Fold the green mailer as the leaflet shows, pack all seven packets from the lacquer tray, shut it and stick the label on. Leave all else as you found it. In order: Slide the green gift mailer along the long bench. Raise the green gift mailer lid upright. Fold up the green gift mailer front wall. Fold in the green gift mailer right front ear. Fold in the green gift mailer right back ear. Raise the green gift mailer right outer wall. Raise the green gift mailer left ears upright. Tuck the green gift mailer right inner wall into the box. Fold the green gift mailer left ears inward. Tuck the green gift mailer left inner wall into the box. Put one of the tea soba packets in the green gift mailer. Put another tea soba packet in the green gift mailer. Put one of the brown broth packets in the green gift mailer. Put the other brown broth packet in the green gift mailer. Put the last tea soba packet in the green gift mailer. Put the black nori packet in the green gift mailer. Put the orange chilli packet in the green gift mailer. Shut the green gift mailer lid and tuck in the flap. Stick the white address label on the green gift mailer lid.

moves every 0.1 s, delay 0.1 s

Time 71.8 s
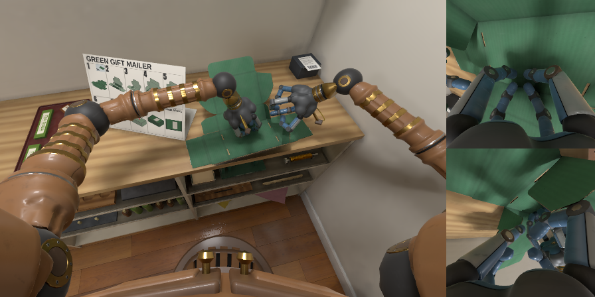C557 R561655394436575515424440473013t500502678i534500632m500534632r466500632e653605291 L527670388539591512458529414027t500523678i524500679m500476679r476499679e402608344 E501557

R571502506486491492500e499468525 Lr482505506
R560516512487492492500e490477532
R549524514489493493500e484486534
R541525514491495494500e481492534
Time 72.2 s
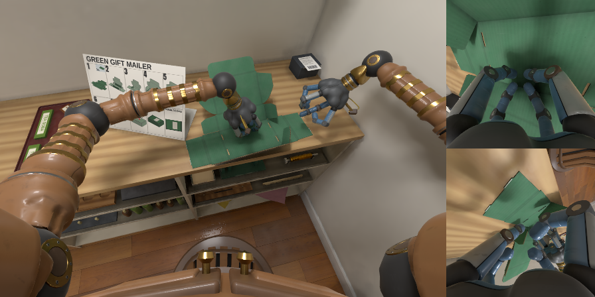C557 R591659396443582492422443475015t500500679i534500632m500534632r466500632e650595301 L527670388539591512458529414027t500523678i524500679m500476679r476499679e402608344 E501557

R527518509494497495500e485495525
R511508504
R502501501500499498500 Lt500514506r483506506
hold
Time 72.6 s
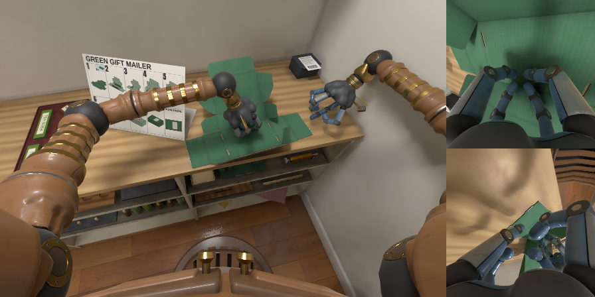C557 R600666399447583484420445476015t500500679i534500632m500534632r466500632e647594307 L527670387539591512458529414027t500523678i524500679m500476679r476499679e402607343 E501557

hold
R498505500
R497513499
R496516499
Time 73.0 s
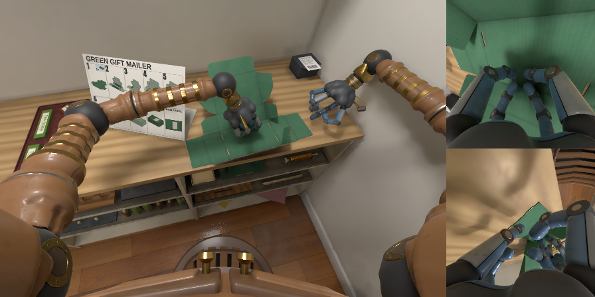C557 R600667399448584484420445475015t500500679i534500632m500534632r466500632e646595307 L527670388539591512458529414027t500523678i524500679m500476679r476499679e402607344 E501557

R496513499 Lr483507506
R496510499
R496508498
R494505497 Lt500513506
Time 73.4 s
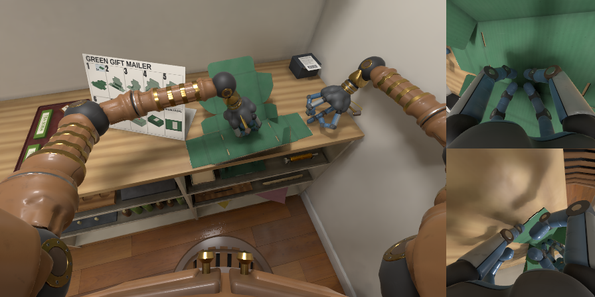C557 R599673399448584484420445475015t500500679i534500632m500534632r466500632e645598307 L527670388539591512458529414027t500523678i524500679m500476679r476499679e402607344 E501557

R493502497
R492500498e498499503 Lr484507506
R491500498t500497501e499497503 Lr484508506
R492501498t500497501e498500503
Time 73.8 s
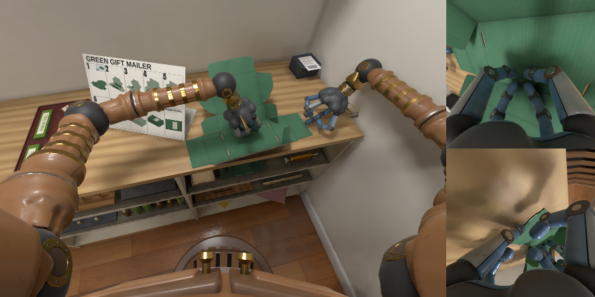C557 R597674398448584484420446475014t500501678i534500632m500534632r466500632e646598307 L527671388539591512458529414027t500523678i524500679m500476679r476499679e402608344 E501557

R493502498e497503503 Lt500513505
Re497504502
hold
hold
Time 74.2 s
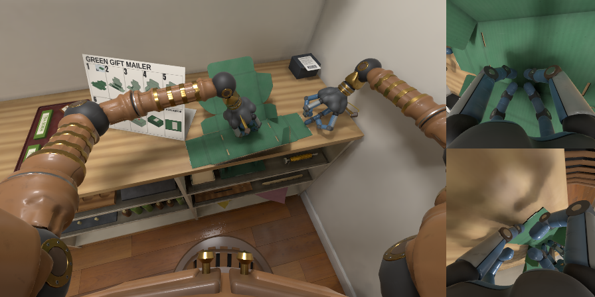C557 R596673398448584484420446475015t500499679i534500632m500534632r466500632e645598306 L527670388539591512458529414027t500523678i524500679m500476679r476500679e401607344 E501557

R493502499
R493499499
R493497499 Lt500512505r485508506
R494495499t500501500
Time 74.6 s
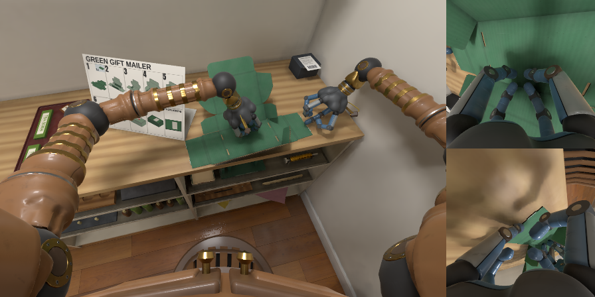C557 R596673398448584484420446475017t500497680i534500632m500534632r466500632e645598307 L527670388539591512458529414028t500523678i524500679m500476679r476500679e401607344 E501557

R495494499
Rt500505498
Rt500507496 Lt500511505
hold
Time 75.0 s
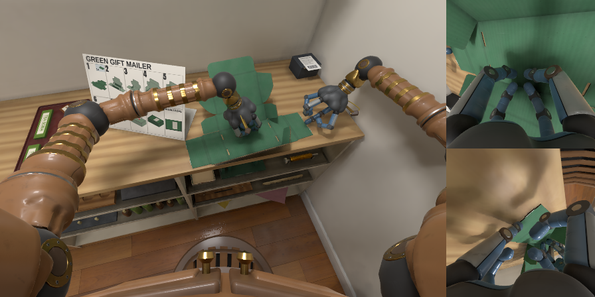C557 R596671398448584484420446475020t500494682i534500632m500534632r466500632e646597306 L527670388539591512458529414028t500523678i524500679m500476679r476500679e401608344 E501557

Rt500508496
R496498499t500509495
R495496499t500510495
R494494499t500511494
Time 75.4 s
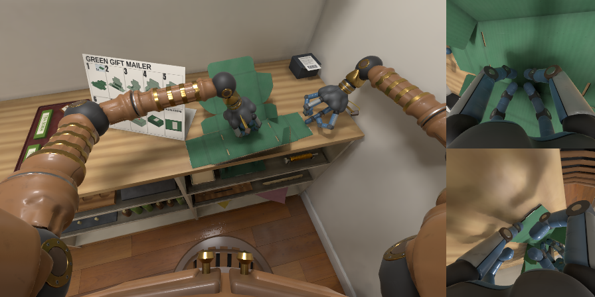C557 R596671398448584484420446475019t500496681i534500632m500534632r466500632e646597306 L527670388539591512458529414028t500523678i524500679m500476679r476500679e401607343 E501557

R494492499t500511494
R494492498t500511494
Rt500511494
R494499498t500510494 Lt500510505r486509505
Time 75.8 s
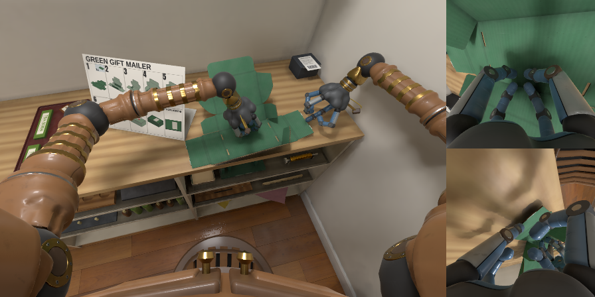C557 R596668398449584484419446475015t500500679i534500632m500534632r466500632e647596306 L527670388539591512458529414028t500523678i524500679m500476679r476500679e401607344 E501557

hold
hold
hold
R493497498t500506496
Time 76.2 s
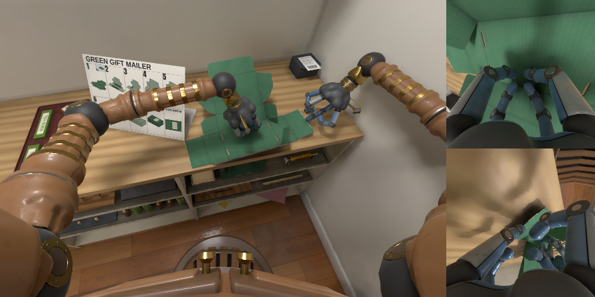C557 R596668398449584484419446475013t500502678i534500632m500534632r466500632e647596306 L527670388539591512458529414027t500523678i524500679m500476679r476500679e401607344 E501557

R493494498
R492492498t500505497
R491492498t500503498
hold
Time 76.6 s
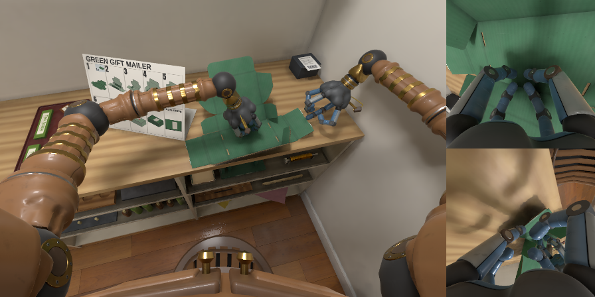C557 R595665397448584484420446475011t500504677i534500632m500534632r466500632e647595306 L527670388539591512458529414027t500523678i524500679m500476679r476500679e401607344 E501557

Rt500501499
hold
hold
Rt500501500 Lr487510505
